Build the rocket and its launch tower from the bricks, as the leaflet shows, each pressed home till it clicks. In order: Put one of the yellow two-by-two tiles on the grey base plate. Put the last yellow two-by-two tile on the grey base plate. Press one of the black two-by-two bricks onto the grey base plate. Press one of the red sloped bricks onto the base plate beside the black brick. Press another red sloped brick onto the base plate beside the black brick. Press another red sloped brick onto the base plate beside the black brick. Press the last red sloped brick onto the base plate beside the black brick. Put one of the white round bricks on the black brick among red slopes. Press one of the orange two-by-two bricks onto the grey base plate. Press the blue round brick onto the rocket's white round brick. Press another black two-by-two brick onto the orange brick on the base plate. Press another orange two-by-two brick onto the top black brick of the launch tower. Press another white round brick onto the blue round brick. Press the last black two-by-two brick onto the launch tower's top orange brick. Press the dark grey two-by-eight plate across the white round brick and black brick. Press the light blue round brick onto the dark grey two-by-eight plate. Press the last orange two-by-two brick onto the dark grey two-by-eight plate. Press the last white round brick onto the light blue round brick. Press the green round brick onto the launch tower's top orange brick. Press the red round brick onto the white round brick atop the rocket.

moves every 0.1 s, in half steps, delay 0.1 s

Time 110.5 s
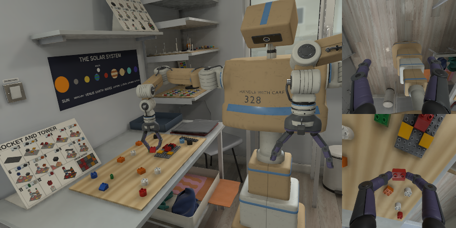C515 R468623540503600499600497497026t500478646i500521646e491529585 L590585408496600501413496549126t500575646i500426647e640503408

R555508558500422500500
R559508563499418498500
R561506566499420498500e556478540
R563506568500422500500e562482541
R562506563500428500500e562482538
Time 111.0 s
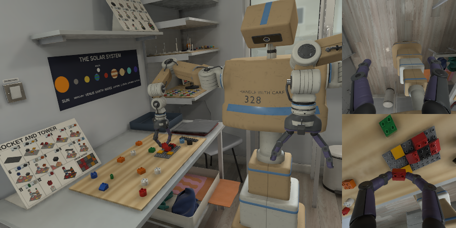C515 R481625555503600501582497558026t500478646i500521646e502523594 L590585408496600501413496549126t500575646i500426647e640503408

R558508559500438500500e560484532
R543510545500460500500
R528510529500482500500
R515506516
hold
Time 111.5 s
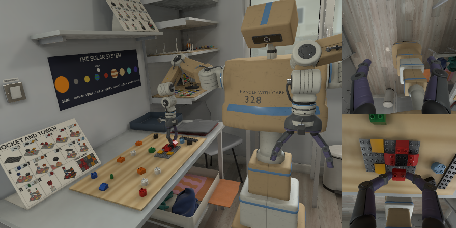C515 R493628569502600502549498587026t500478646i500521646e515520601 L591585408495600501413496549126t500575646i500426647e640503408

hold
R503496500500500500500
R503500500t500513496i500482494
R503514500t500517494i500477491
R500526500503500500500t500517493i500476490
R500526500t500518493i500475490
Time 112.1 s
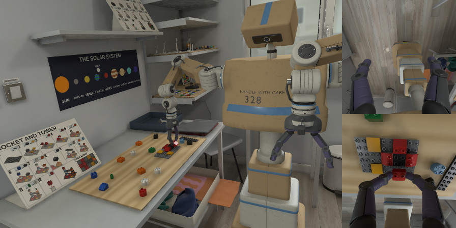C515 R493631569502600502549497587026t500479646i500521646e514522601 L590585408495600501413496549126t500575646i500426647e640503408

R501518502
R500508503
R501502502
hold
hold
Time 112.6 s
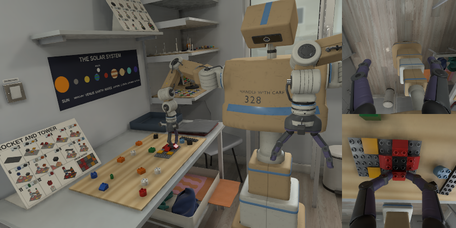C515 R493634569502600503548496587026t500479646i500521646e512524600 L590585408496600501413496549126t500575646i500426647e640503408

hold
hold
R500498500
hold
R500498500
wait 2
R503498500498498501500
R502500503
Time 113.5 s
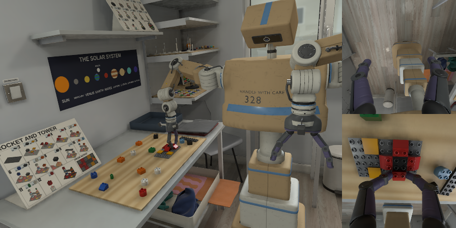C515 R492634569502600503548496587026t500479646i500521646e511524600 L590585408496600501413496549126t500575646i500426647e640503408

R502502503
R503502500
R502502499
R501504502
R501506502
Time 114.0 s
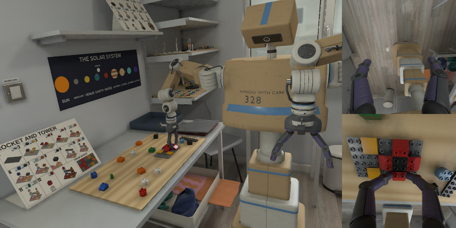C515 R492636570502600503548497588026t500479645i500521646e511525600 L590585408495600501413496549126t500575646i500426647e640503408

R503508500
R503510500
R503510500
R501508502
R501506502
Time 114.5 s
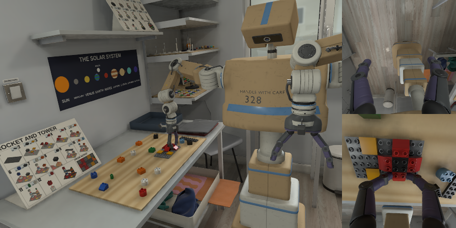C515 R492637569502600503548497588025t500479645i500521646e511525600 L591585408495600501413496549126t500575646i500426647e640503409

R501502502
R501496502
hold
hold
hold
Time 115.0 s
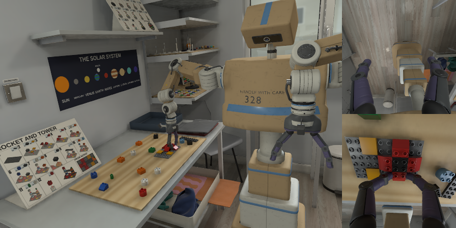C515 R492637569502600503548497588025t500479645i500521646e511525600 L590585408496600501413496549126t500575646i500426647e640503409

Rt500513495i500481493
Rt500504499i500493499
Rt500499500i500501500
Rt500497500i500503500
Rt500496500i500504500
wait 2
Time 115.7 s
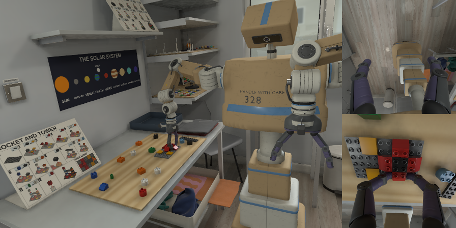C515 R492637569502600503548497588034t500474646i500525646e511525600 L590585408496600501413496549126t500575646i500426647e640503408

hold
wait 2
R504474502t500499500i500501500e511490504
R500448497500502500500e515476503
R490436467500510500500t500499500i500501500e493476491
R475440431500516500500t500499500i500501500e456488473
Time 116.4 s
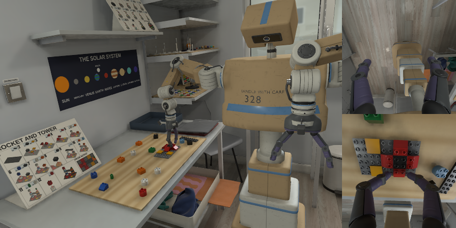C515 R492630569502600503549497587037t500473646i500527646e513522601 L590585408496600501413496549126t500575646i500426647e640502408

R460462399499520498500e419510454
R452486386499524498500t500499500i500501500e396532431
R448502378500526500500e393548421
R454504379500528500500
R454502376500528500500
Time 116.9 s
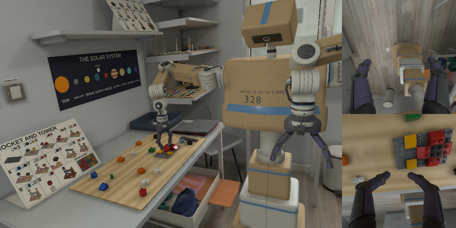C515 R479625539503600502567497574039t500472646i500528646e489529583 L590585408496600501413496549126t500575646i500426647e640503408

R455502380500528500500
R453502377500528503500
R450504377500528503500
R451504378500526503500
R454504382500524500500e470524374
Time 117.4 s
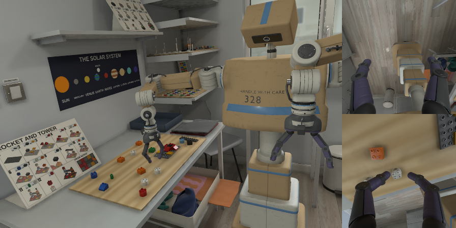C515 R467626510503600501582496557039t500472646i500528646e476539561 L590585408495600501413496549126t500575646i500426647e640502408

R458504391500520503500e481502381
R458502403498516504500e489490392
R471504434500510503500e497488418
R481504459e502492448
R492502483e502496473
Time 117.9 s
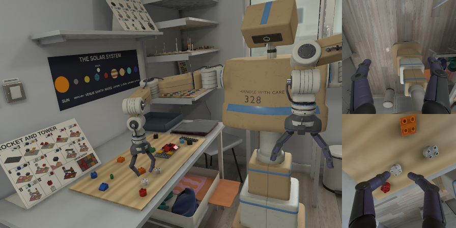C515 R457629485504600501590496544039t500472646i500528646e472541532 L590585408495600501413496549126t500575646i500426647e640503408

Re500498487
R502498503500500503500
R502498503
hold
R503500500
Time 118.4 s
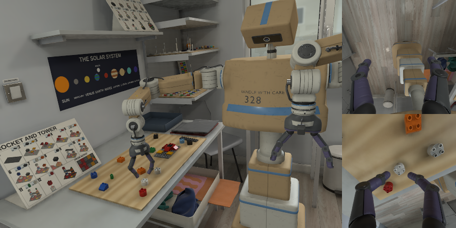C515 R457629485503600501590497544039t500472646i500528646e472540531 L590585408496600501413496549126t500575646i500426647e640502408

R503516500
R504532502500502500500e502508486
R504536502e504508489
R503526500e504508492
R504516502
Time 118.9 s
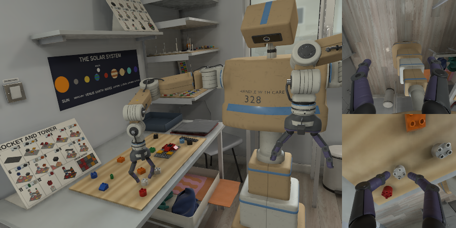C515 R457636484503600501590497544039t500472646i500528646e472542529 L590585408496600501413496549126t500575646i500426647e640502408

R504508502
R503502500
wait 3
R504496502
Rt500505500i500494500
Rt500511500i500488500
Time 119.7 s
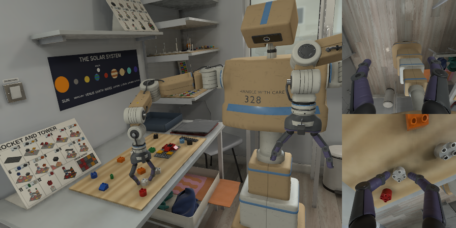C515 R457638485503600501590497544039t500472646i500528646e472543529 L590585408496600501413496549126t500575646i500426647e640502408

Rt500511500i500488500
Rt500506500i500495500
Rt500502498i500495497
Rt500505497i500489495
Rt500507497i500486495
R503496500498500501500i500488496
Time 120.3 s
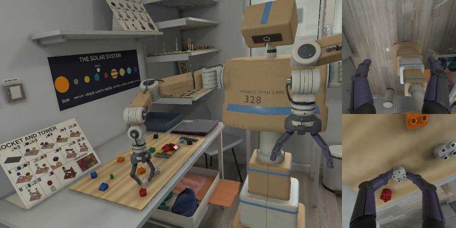C515 R457638485503600501590497544028t500477646i500522646e472543529 L590585408496600501413496549126t500575646i500426647e640502408

Rt500509497i500488496
hold
hold
R506478511
R511458524
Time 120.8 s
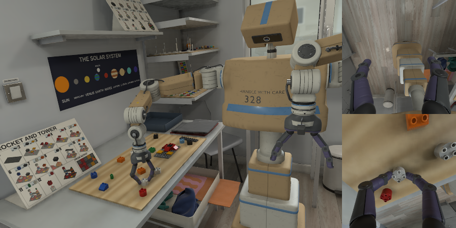C515 R457637485502600500590498544027t500478646i500521646e472542531 L590585408496600501413496549126t500575646i500426647e640502408

R523450558500502500500
R534456590500504500500
R540462613500506500500
R541470618502506499500
R542482619500508497500
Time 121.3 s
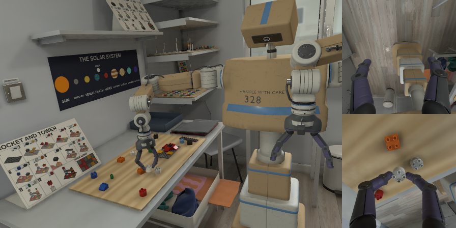C515 R463628501501600499591499541027t500478646i500521646e473539550 L590585408496600501413496549126t500575646i500426647e640502408

R543492621500508497500
R546496624502508499500
R546498621502508499500
R544500623502508499500e571468592
R543500621500508497500e578454584
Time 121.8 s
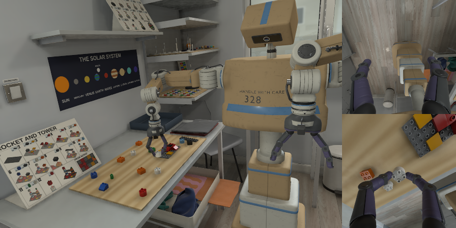C515 R474626532502600499594499535027t500478646i500521646e486536579 L590585408496600501413496549126t500575646i500426647e640502408

R540498621502508499500e586458578
R542498619500508500500e595468571
R539498612500506500500e595476561
R535500594500504500500e579482543
R524504567e552492525
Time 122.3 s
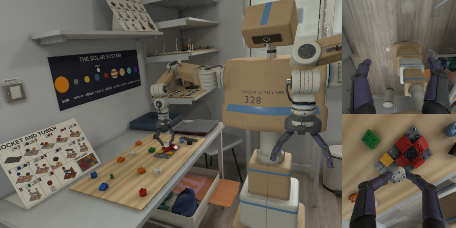C515 R484626562502600500596498529027t500478646i500521646e509527599 L590585408496600501413496549126t500575646i500426647e640503408

R513508540502502499500
R508504519
hold
hold
R503498500
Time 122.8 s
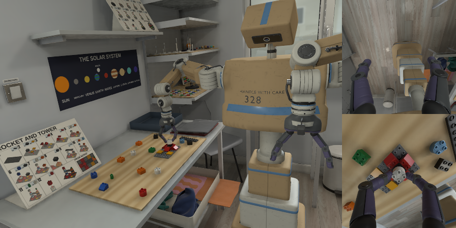C515 R487628572503600500596497527027t500478646i500521646e517525603 L590585408496600501413496549126t500575646i500426647e640503408

Rt500511497i500485496
R502504499500502503500t500515495i500480493
R502508499i500478492
R503506500t500515494i500477491
R503502500
R503500500
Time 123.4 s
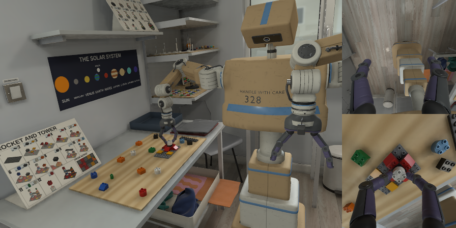C515 R487629572502600500596498526026t500479645i500521646e517526603 L590585408496600501413496549126t500575646i500426647e640503408

hold
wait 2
R501498502500502500500
R501500502500504500500
hold
R503502500
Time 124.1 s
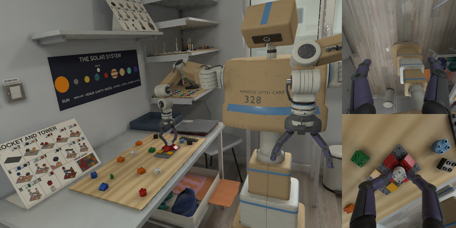C515 R487630572502600500597498525026t500479645i500521646e516527603 L590585408496600501413496549126t500575646i500426647e640503408

R503504500
R503506500
R501506502
R501508502
R503510500
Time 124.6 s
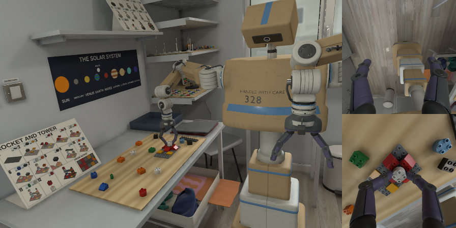C515 R487631572502600500597498525026t500479645i500521646e516527603 L591585408495600501413496549126t500575646i500426647e640503408

R503510500
hold
hold
R501500502
R501494502
hold
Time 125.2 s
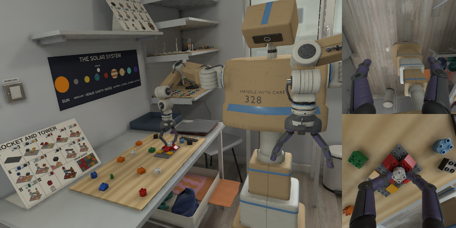C515 R487632572502600500597498525026t500479645i500521646e516528602 L590585408496600501413496549126t500575646i500426647e640503409

hold
hold
Rt500512496i500483494
Rt500504499i500494499
Rt500499500i500501500
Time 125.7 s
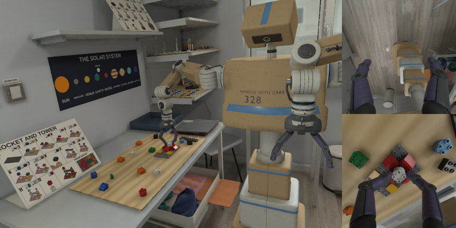C515 R487632572502600500597498525027t500478645i500521646e516527603 L590585408495600501413496549126t500575646i500426647e640503408

Rt500497500i500503500
Rt500497500i500503500
hold
Ri500502500
Rt500499500i500502500
Rt500498500i500502500
hold
Ri500501500
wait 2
R503472500500502500500t500499500i500501500
R495450504500506500500
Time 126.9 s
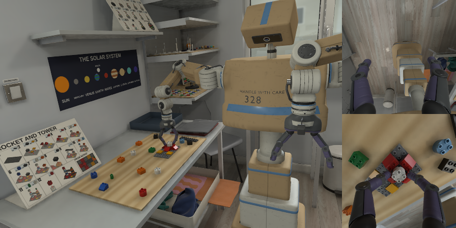C515 R487631572502600500597498525038t500472646i500527646e516527603 L590585408496600501413496549126t500575646i500426647e640503408

R466442519500520500500e503478498
R431452535500536500500e483492491
R402478546499550498500
R388506551499556498500
R386522553500558500500
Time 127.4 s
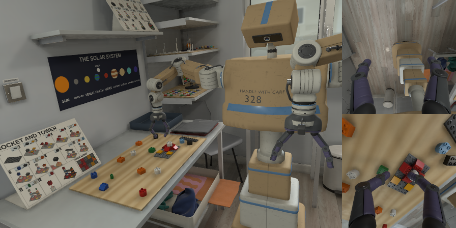C515 R471622579503600499600497497039t500472646i500527646e514524601 L590585408495600501413496549126t500575646i500426647e640502408

R389524553501558502500
R395522551501552502500
R407518544502540503500
R432512533502526503500
R457508523504514502500
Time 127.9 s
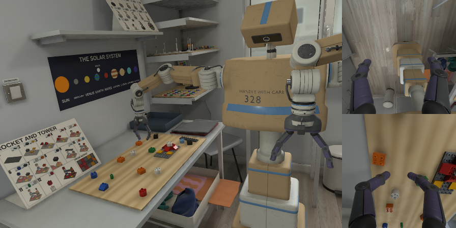C515 R444628590503600496589496455039t500472646i500527646e494531588 L590585408495600501413496549126t500575646i500426647e640503408

R480502513
hold
hold
hold
hold
